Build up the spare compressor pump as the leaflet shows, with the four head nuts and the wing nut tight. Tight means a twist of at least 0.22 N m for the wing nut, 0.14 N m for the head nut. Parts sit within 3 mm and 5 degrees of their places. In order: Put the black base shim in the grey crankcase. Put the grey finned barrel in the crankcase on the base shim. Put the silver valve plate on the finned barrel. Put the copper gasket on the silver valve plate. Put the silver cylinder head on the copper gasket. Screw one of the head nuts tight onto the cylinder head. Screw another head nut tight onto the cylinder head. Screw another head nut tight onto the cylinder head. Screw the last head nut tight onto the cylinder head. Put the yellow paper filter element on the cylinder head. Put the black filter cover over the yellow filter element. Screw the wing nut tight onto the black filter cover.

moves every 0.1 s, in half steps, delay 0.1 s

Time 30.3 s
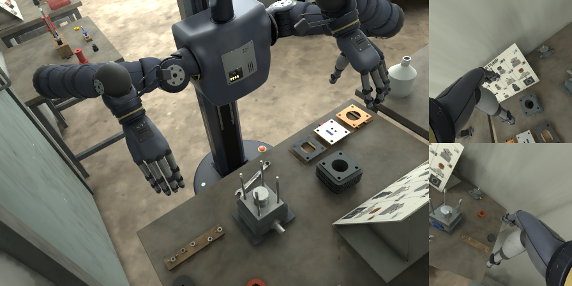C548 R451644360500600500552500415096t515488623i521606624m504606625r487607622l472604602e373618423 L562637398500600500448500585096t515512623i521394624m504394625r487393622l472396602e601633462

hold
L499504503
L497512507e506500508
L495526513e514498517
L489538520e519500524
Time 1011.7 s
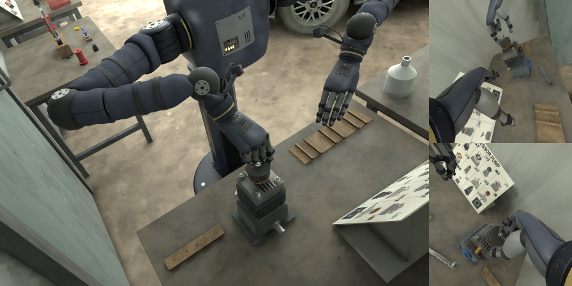C548 R501658374500600500580500440035t515513625i515582625m506544574r490541566l479539560e401613385 L555666416486598487550518585096t515514622i521391623m504391624r487391621l472393600e621623507

R495500489
R493500490
R492500491
R490500492
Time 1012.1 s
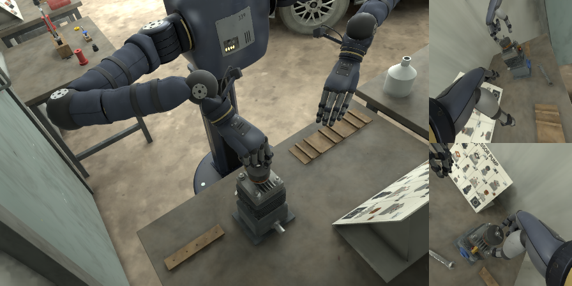C548 R500658371500600500580500440034t515513625i515581625m506544574r490541566l479539560e399613386 L555666416486598487550518585096t515514622i521391623m504391624r487391621l472393600e621623507

R491502494
R492502496
R491500497
R488500501
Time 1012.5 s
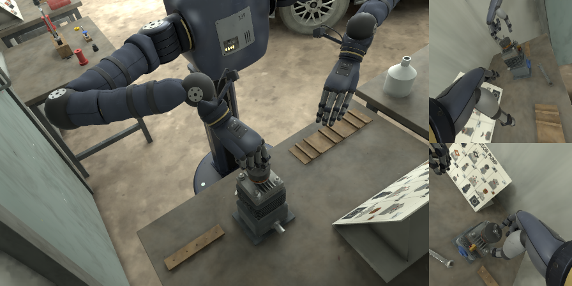C548 R498658370500600500580500440034t515513625i515581625m506544574r490541566l479539560e398614387 L555666416486598487550518585096t515514622i521391623m504391624r487391621l472393600e621623507

R488502501
R490502502
R488500504
R487500506
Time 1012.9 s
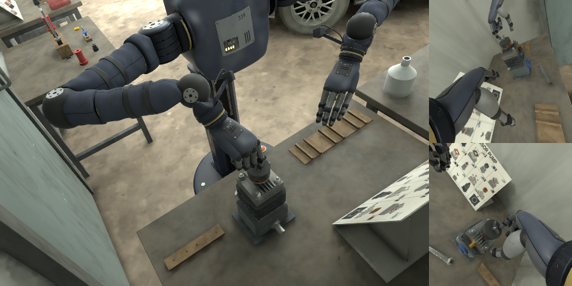C548 R495658370500600500580500440034t515513625i515581625m506544574r490541566l479539560e395614388 L555666416486598487550518585096t515514622i521391623m504391624r487391621l472393600e621623507

R488500508
R490500507
R491500508
R494500509
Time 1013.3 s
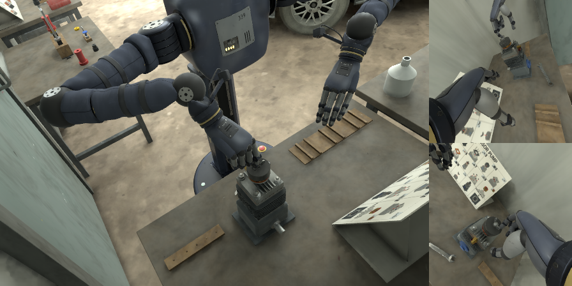C548 R493658372500600500580500440034t515513625i515581625m506544574r490541566l479539560e393615390 L555666416486598487550518585096t515514622i521391623m504391624r487391621l472393600e621623507

R495500511
R496500512i500499501
R497500514
R499500513i501495501
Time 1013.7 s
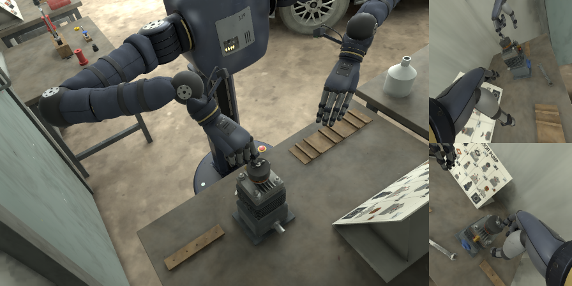C548 R492658374500600499580500440036t515513625i514585625m506544574r490541566l479539560e392615391 L555666416486598487550518585096t515514622i521391623m504391624r487391621l472393600e621623507

R502502513
R504502512i501494500
R505502514i501494500
R507500514
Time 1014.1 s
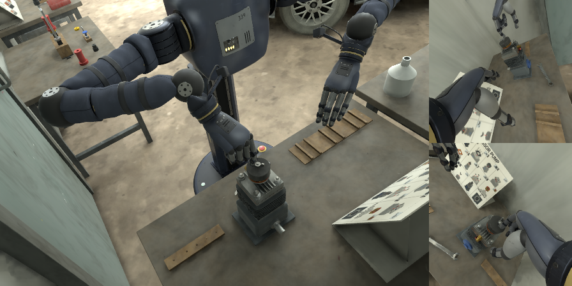C548 R492658376500600499580500440034t515513625i514582626m506544574r490541566l479539560e392615391 L555666416486598487550518585096t515514622i521391623m504391624r487391621l472393600e621623507

R509500513i502495499
R511500512
R512500511
R514500510i502500500e512490492
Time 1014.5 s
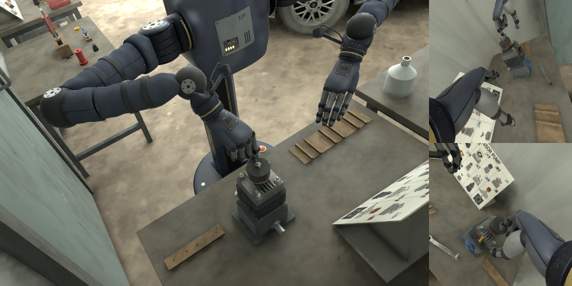C548 R494658378500600500580500440032t515513625i515576625m506544574r490541566l479539560e393615390 L555666416486598487550518585096t515514622i521391623m504391624r487391621l472393600e621623507

R515500507i502502501
R515500504i501504501
R516500501
R513500498i500505500
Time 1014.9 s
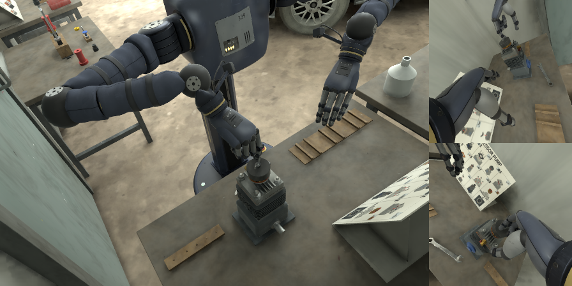C548 R496658379500600500580500440032t515513625i516576625m506544574r490541566l479539560e396613388 L555666416486598487550518585096t515514622i521391623m504391624r487391621l472393600e621623507

R512500496i500506500
R512500496i500506500
R511500495i500506500
R510500493i499506500
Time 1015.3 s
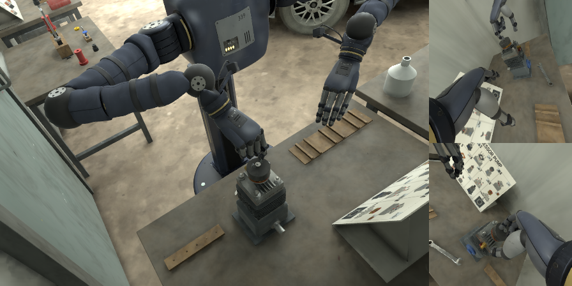C548 R499658378500600500580500440033t515513625i516579625m506544574r490541566l479539560e398613387 L555666416486598487550518585096t515514622i521391623m504391624r487391621l472393600e621623507

R510500490i499506500
R509500489
R506500488i499504500
R504500488
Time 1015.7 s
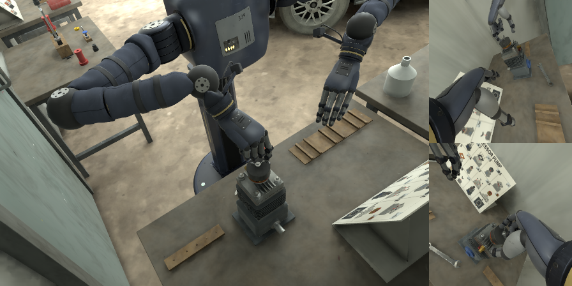C548 R501658377500600500580500440035t515513625i516583625m506544574r490541566l479539560e400613385 L555666416486598487550518585096t515514622i521391623m504391624r487391621l472393600e621623507

R501500487i499500500
R499500488i500497500
R498500490i500496500
R498500490
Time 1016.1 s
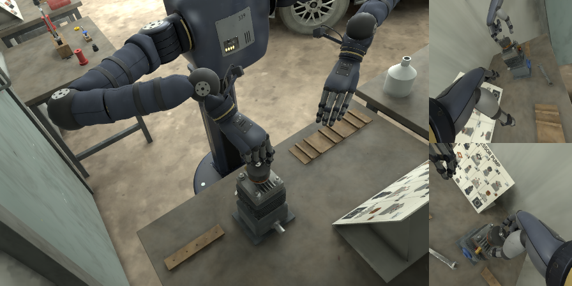C548 R501658374500600500580500440035t515513625i515583625m506544574r490541566l479539560e401613385 L555666416486598487550518585096t515514622i521391623m504391624r487391621l472393600e621623507

R496500491
R494500492
R493500493
R493500493
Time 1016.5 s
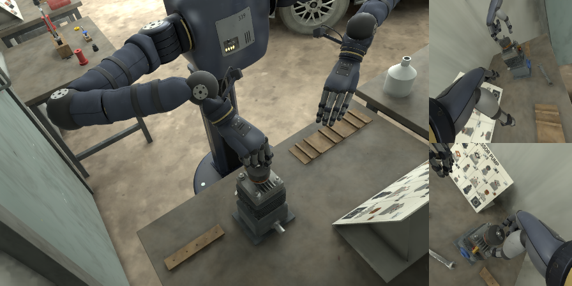C548 R500658372500600500580500440034t515513625i515581625m506544574r490541566l479539560e400613386 L555666416486598487550518585096t515514622i521391623m504391624r487391621l472393600e621623507

R493500493
R491500494
R489500495
R489498498
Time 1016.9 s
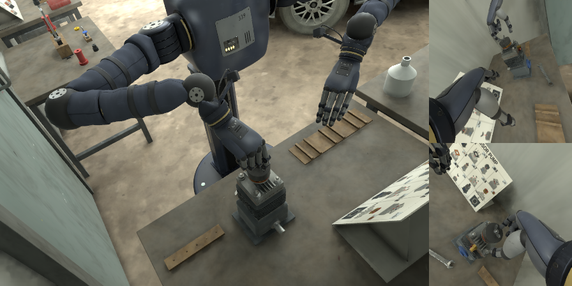C548 R498659370500600500580500440034t515513625i515581625m506544574r490541566l479539560e398614387 L555666416486598487550518585096t515514622i521391623m504391624r487391621l472393600e621623507

R487498499
R487500502
R488502504
R489502505
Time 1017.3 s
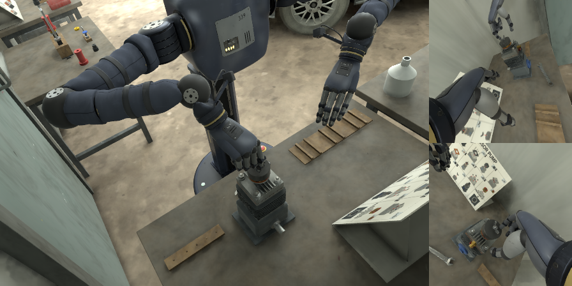C548 R495659370500600500580500440034t515513625i515581625m506544574r490541566l479539560e395614388 L555666416486598487550518585096t515514622i521391623m504391624r487391621l472393600e621623507

R489500505
R491500504
R492500506
R493500507
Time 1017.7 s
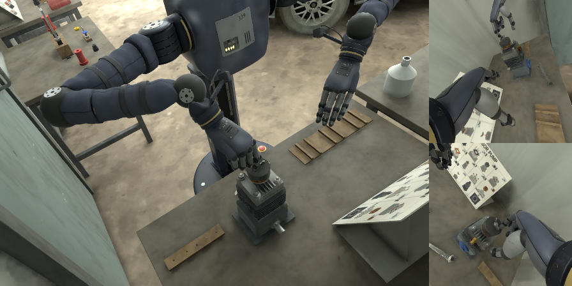C548 R493659371500600500580500440034t515513625i515581625m506544574r490541566l479539560e393615390 L555666416486598487550518585096t515514622i521391623m504391624r487391621l472393600e621623507

R494500509
R495500511
R496500512
R497500514
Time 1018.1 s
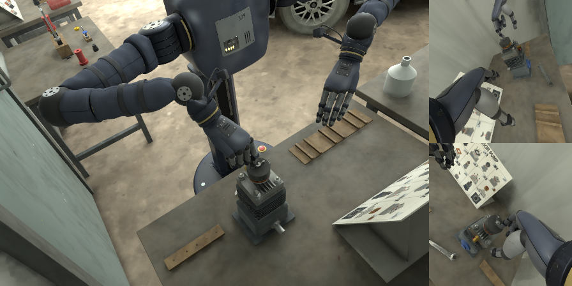C548 R492659373500600499580500440035t515513625i515582625m506544574r490541566l479539560e392615391 L555666416486598487550518585096t515514622i521391623m504391624r487391621l472393600e621623507

R500500514
R502500513i501497500
R505500514i502496500
R507500514
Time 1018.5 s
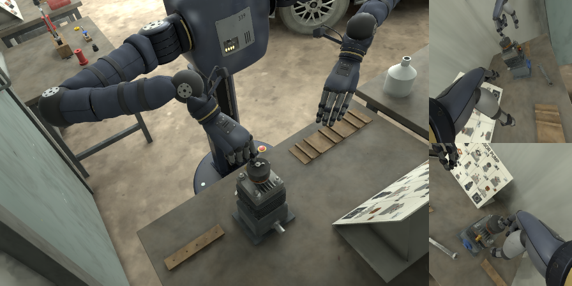C548 R492659375500600499580500440035t515513625i514583625m506544574r490541566l479539560e392615391 L555666416486598487550518585096t515514622i521391623m504391624r487391621l472393600e621623507

R507500514i502495500
R509500513
R511498512
R501500502500500500500
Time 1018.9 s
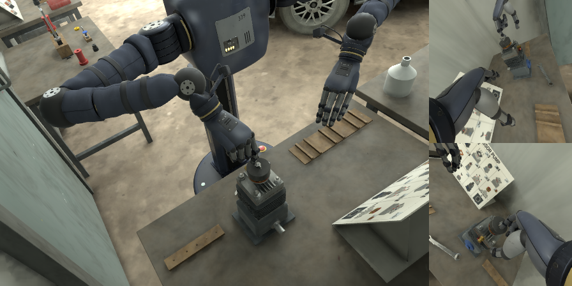C548 R493659377500600499580500440034t515513625i514580625m506544574r490541566l479539560e393615390 L555666416486598487550518585096t515514622i521391623m504391624r487391621l472393600e621623507

R497500499
Ri501499501
Ri500502500
Ri499502500
Ri499502500
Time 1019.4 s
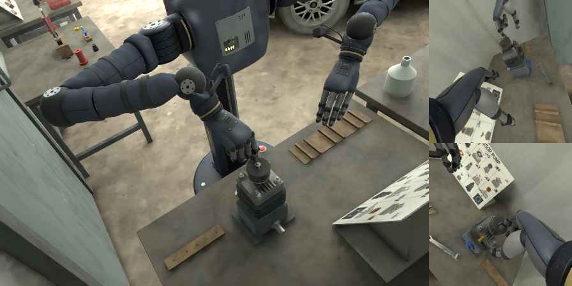C548 R493659377500600499580500440033t515513625i516578626m506544574r490541566l479539560e393615390 L555666416486598487550518585096t515514622i521391623m504391624r487391621l472393600e621623507

Ri499502500
R503498501
R505496504
R507496507
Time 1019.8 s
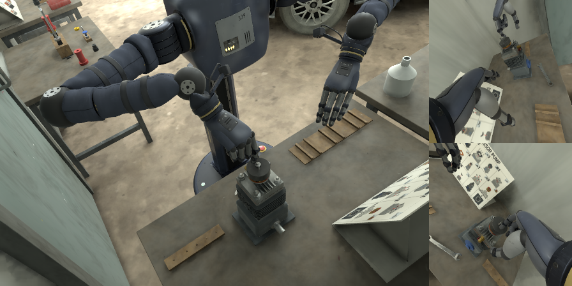C548 R493659377500600499580500440034t515513625i515580625m506544574r490541566l479539560e393615390 L555666416486598487550518585096t515514622i521391623m504391624r487391621l472393600e621623507

R510496508
R513496505
R516496506i502501500
R516498506
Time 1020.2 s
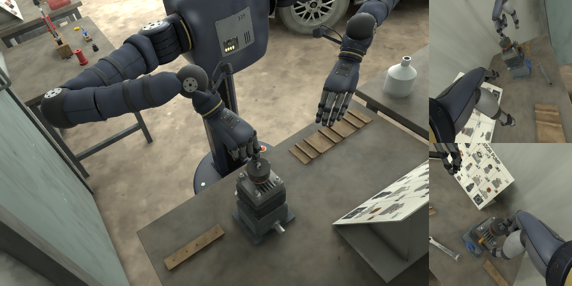C548 R495658378500600500579500439033t515513625i513580625m506544574r490541566l479539560e395614389 L555666416486598487550518585096t515514622i521391623m504391624r487391621l472393600e621623507

R498500501500500500500
Ri503503501
hold
Ri499500500
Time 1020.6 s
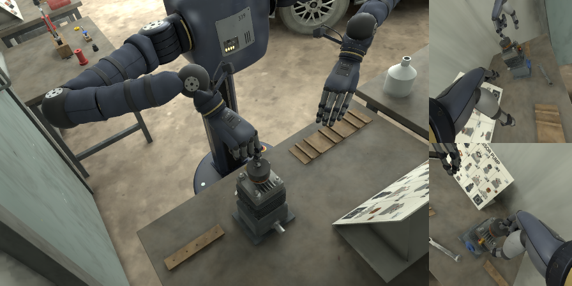C548 R495658378500600499579500439034t515513625i516581625m506544574r490541566l479539560e395614389 L555666416486598487550518585096t515514622i521391623m504391624r487391621l472393600e621623507

Ri499499500
hold
hold
R499498506
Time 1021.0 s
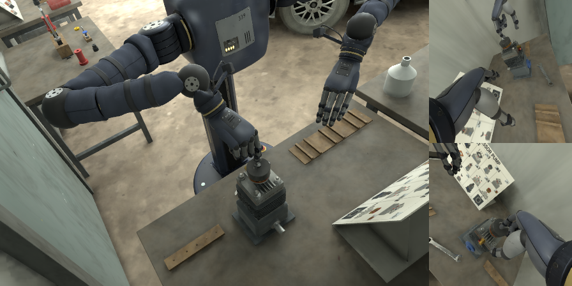C548 R495658378500600499579500439034t515513625i515581626m506544574r490541566l479539560e395614389 L555666416486598487549518585096t515514622i521391623m504391624r487391621l472393600e621623507

R501498509
R503498508
R505500504
R508500502
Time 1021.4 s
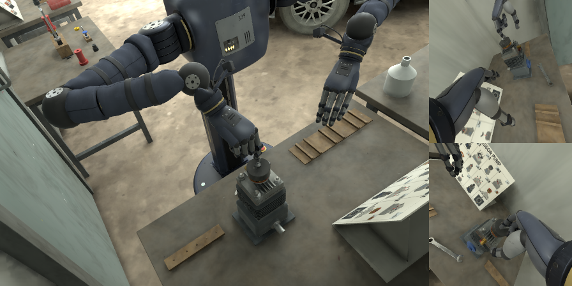C548 R495658379500600499579500439034t515513625i515581626m506544574r490541566l479539560e395614388 L555666416486598487550518585096t515514622i521391623m504391624r487391621l472393600e621623507

R510500500
R510500498
R511502495
R511502495i500503500
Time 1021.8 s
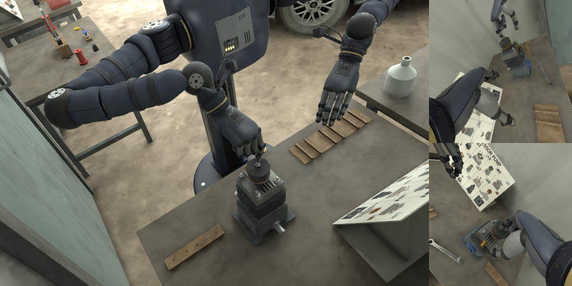C548 R497658379500600499579500439032t515513625i515578626m506544574r490541566l479539560e397614387 L555666416486598487550518585096t515514622i521391623m504391624r487391621l472393600e621623507

R512502492i500504500
R510500490i500505500
R509500489
R508500487i500507500
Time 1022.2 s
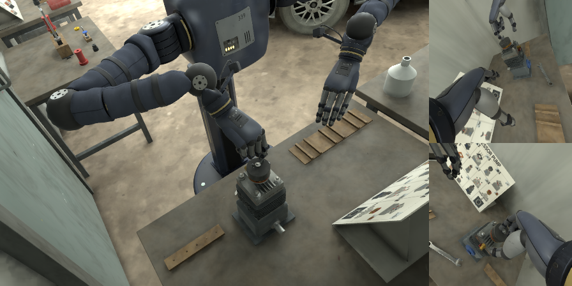C548 R499658378499600499579500439032t515513625i515577625m506544574r490541566l479539560e399614386 L555666416486598487550518585096t515514622i521391623m504391624r487391621l472393600e621623507

R505498487
R503498486i500507499
R500500486i499505499
R497502485
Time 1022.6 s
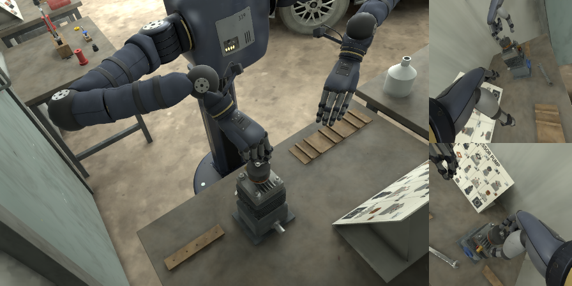C548 R500658375499600499579500439034t515513625i516582625m506544574r490541566l479539560e400614385 L555666416486598487550518585096t515514622i521391623m504391624r487391621l472393600e621623507

R494500487
R493500490
R493500490i499499501
R492500491i499497501
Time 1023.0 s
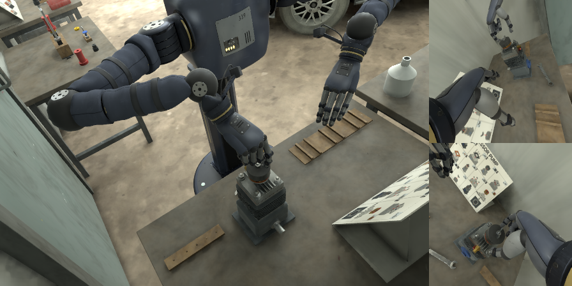C548 R500658373500600499579500439036t515513625i515586625m506544574r490541566l479539560e399614386 L555666416486598487549518585096t515514622i521391623m504391624r487391621l472393600e621623507

R491500494i499495501
R489502495i500495500
R489502498i500494500
R487500499
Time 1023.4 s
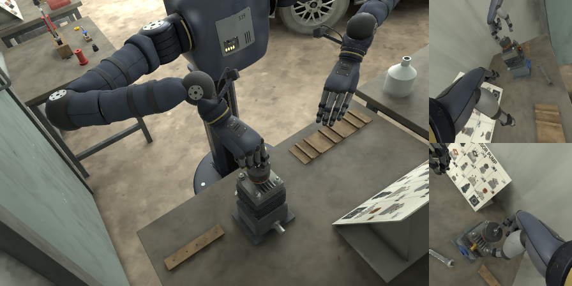C548 R497658371500600499579500439035t515513625i514582625m506544574r490541566l479539560e398615387 L555666416486598487550518585096t515514622i521391623m504391624r487391621l472393600e621623507

R490498500i501499500
R491498501
R491500501
R491500504
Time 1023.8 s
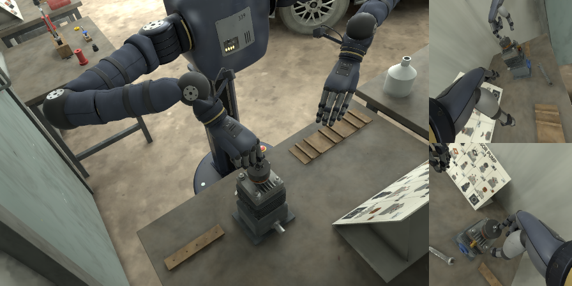C548 R495658371500600499579500439033t515513625i515580625m506544574r490541566l479539560e395615388 L555666416486598487550518585096t515514622i521391623m504391624r487391621l472393600e621623507

R490498507
R490498507
R492500506
R493500507
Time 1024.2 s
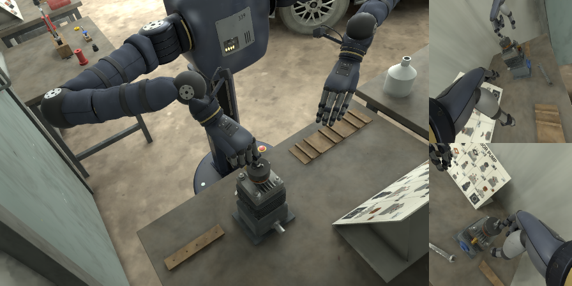C548 R493658372500600499579500439033t515513625i515580625m506544574r490541566l479539560e393615390 L555666416486598487550518585096t515514622i521391623m504391624r487391621l472393600e621623507

R496500508
R496500508
R494500509
R497500509
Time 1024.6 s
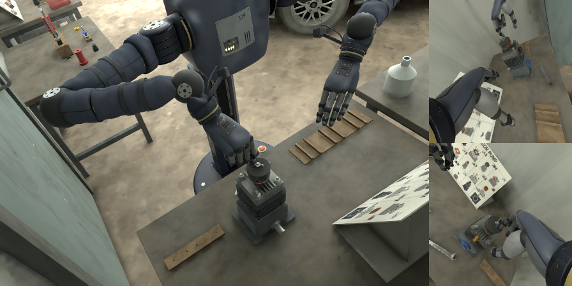C548 R492658374500600499579500439033t515513625i515580625m506544574r490541566l479539560e392616391 L555666416486598487550518585096t515514622i521391623m504391624r487391621l472393600e621623507

R500500510
R501500512
R504500512
R505500511
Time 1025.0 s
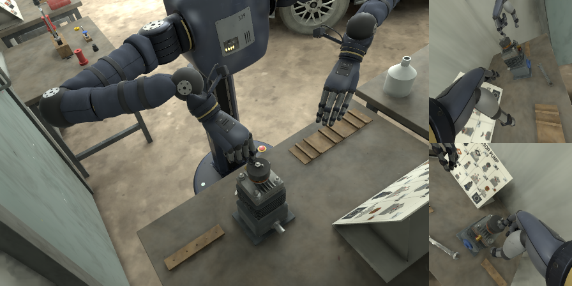C548 R492658376499600499579500439034t515513625i515580625m506544574r490541566l479539560e392616391 L555666416486598487550518585096t515514622i521391623m504391624r487391621l472393600e621623507

R508500512
R508500512
R511500512i501500500
R512500511
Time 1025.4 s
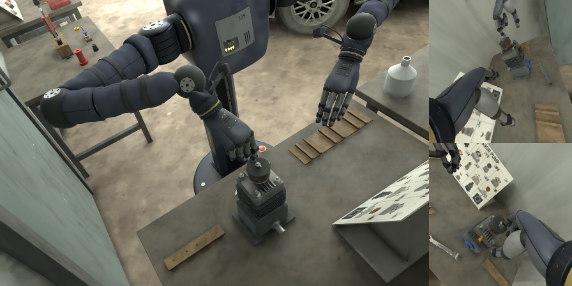C548 R493658378500600499579500438034t515513625i514581625m506544574r490541566l479539560e393615390 L555666416486598487550518585096t515514622i521391623m504391624r487391621l472393600e621623507

R513500508
R515500507
R516498506i502500500e513490491
R516498506
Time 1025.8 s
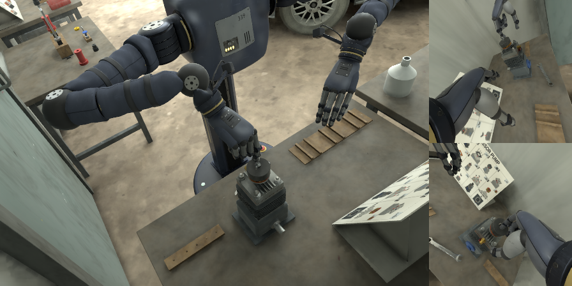C548 R495658379499600499579500438033t515513625i514579625m506544574r490541566l479539560e395615388 L555666416486598487550518585096t515514622i521391623m504391624r487391621l472393600e621623507

R514500500i502503500
R512502496
R511502495i501504501
R510500493i500505501
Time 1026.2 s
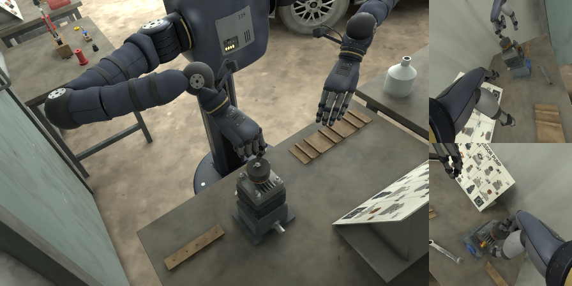C548 R498658379500600499579500439032t515513625i516578625m506544574r490541566l479539560e398614387 L555666416486598487550518585096t515514622i521391623m504391624r487391621l472393600e621623507

R509500492
R508500490i499506500
R506500488
R506498488i499506500
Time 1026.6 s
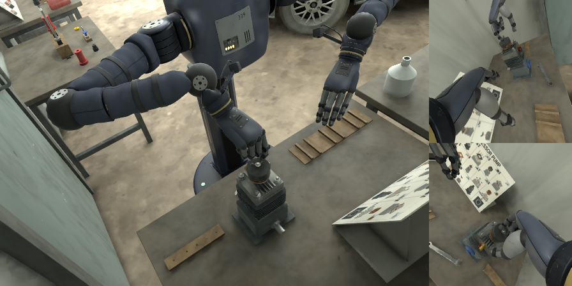C548 R499658377499600500579500439033t515513625i516579626m506544574r490541566l479539560e399614386 L555666416486598487550518585096t515514622i521391623m504391624r487391621l472393600e621623507

R504498488i499506500
R501500487
R499500488i499504499
R498500487i498503499
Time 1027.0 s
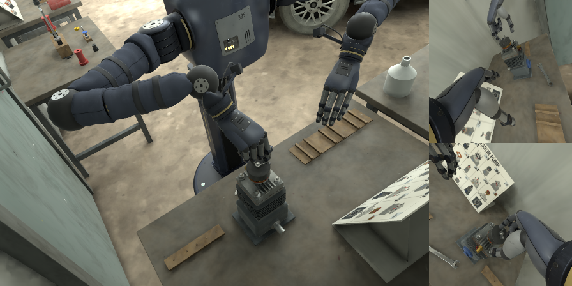C548 R500658375499600499579500439034t515513625i516582626m506544574r490541566l479539560e400614385 L555666416486598487550518585096t515514622i521391623m504391624r487391621l472393600e621623507

R496500488
R495502489
R493502490i499500500
R492500491
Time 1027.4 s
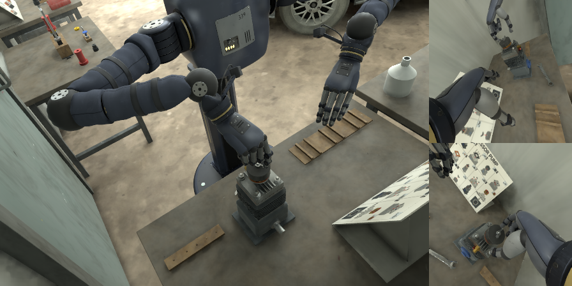C548 R500658372500600499579500439036t515513625i514586625m506544574r490541566l479539560e399614386 L555666416486598487550518585096t515514622i521391623m504391624r487391621l472393600e621623507

R490500492i500496500
R491500494
R491498497i500495500
R491498497i501495501
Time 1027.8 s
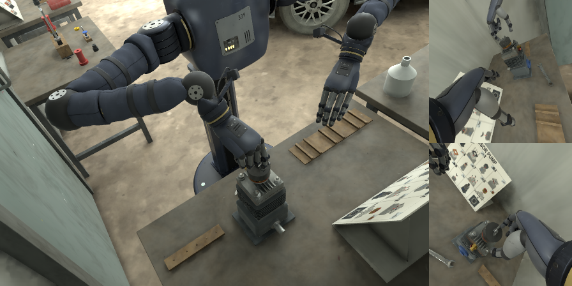C548 R498658371500600499579500439035t515513625i514583625m506544574r490541566l479539560e398614387 L555666416486598487550518585096t515514622i521391623m504391624r487391621l472393600e621623507

R490500500i501498501
R490500500i501500500
R488500501
R490500502
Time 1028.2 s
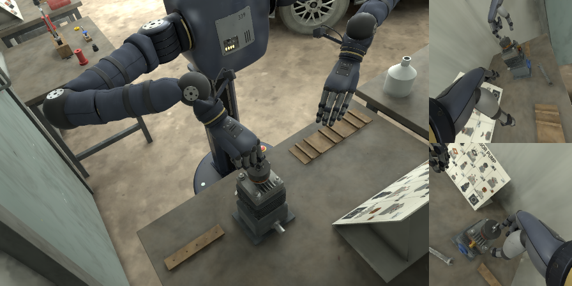C548 R495658370500600499579500439034t515513625i515580625m506544574r490541566l479539560e396615388 L555666416486598487550518585096t515514622i521391623m504391624r487391621l472393600e621623507

R491500504
R494500502
hold
hold
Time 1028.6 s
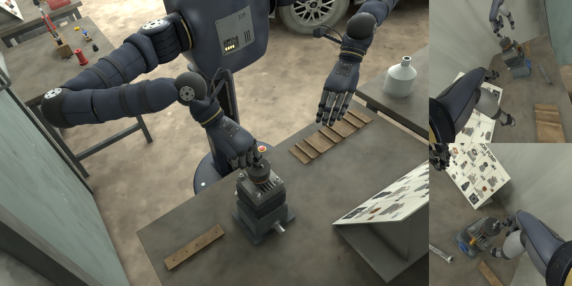C548 R494658371500600499579500439034t515513625i515581625m506544574r490541566l479539560e394615389 L555666416486598487550518585096t515514622i521391623m504391624r487391621l472393600e621623507

R498500501
R497502502
R493502505
R491502508
R491502511
